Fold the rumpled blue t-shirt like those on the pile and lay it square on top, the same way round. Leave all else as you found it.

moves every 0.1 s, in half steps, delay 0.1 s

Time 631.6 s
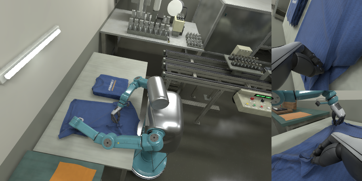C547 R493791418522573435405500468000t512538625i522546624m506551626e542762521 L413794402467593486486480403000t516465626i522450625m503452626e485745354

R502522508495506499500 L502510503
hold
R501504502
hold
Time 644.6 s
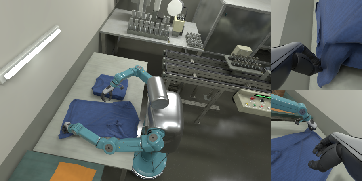C547 R468758452502596473407491464025t515527624i521566625m504567625e534733528 L390796392452585479554509416000t514459625i522450626m505453624e488754350

L500486523497512511500
L498488529498514513500
L499492531496514514500
L501496532496512514500
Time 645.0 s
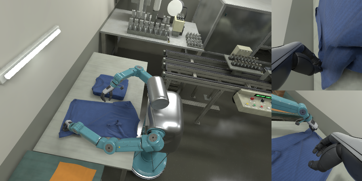C547 R468758451502596473407491464025t515527624i521566625m504567625e534733528 L389794397444581482545512412000t514459625i522450626m505453624e489754350

L501498532497510511500
L500500528497508511500
L499500522498506508500
L500502516499506505500
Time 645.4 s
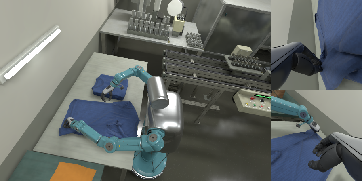C547 R468758452502596473407491464025t515527624i521566625m504567625e534733528 L389793403436575484538513409000t514459625i522450626m505453624e489755353

hold
hold
L500500500
hold
L499500503499500503500
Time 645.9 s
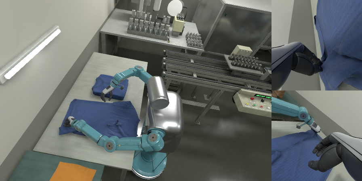C547 R468758452502596473407491464025t515527624i521566625m504567625e534733528 L389793405434574485536513408000t514459625i522450626m505453624e489755353

L497504511500500507500
L495508519499500510500
L493510523500500512500
L491508524499500514500
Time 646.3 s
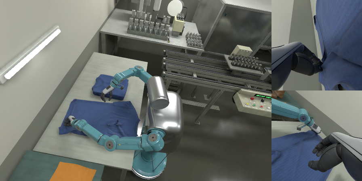C547 R468758452502596473407491464025t515527624i521566625m504567625e534733528 L388794408430569485535515408000t514459624i522450626m505453624e490756357

L491510524499502514500
L493508523498502513500
L495504512500500507500
hold
